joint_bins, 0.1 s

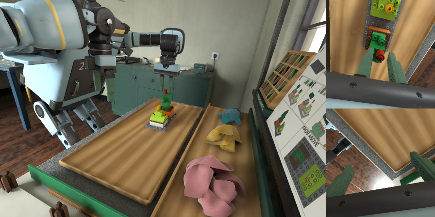R joints 116 58 -76 136 98 -100 18, 357 -231 200, 0 0 -100, 87 -50 0, 110. L joints 124 24 -95 104 94 -86 -9, 466 67 155, 0 1 -100, -100 -3 0, 28. Torso joints 387. Base. Camera 721 -639 373, -32 86 -39, 93 37 7

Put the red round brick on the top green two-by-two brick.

128 128 128 128 128 128 128 255 129 128 129 128 129 127 128 64 128 128 128 128
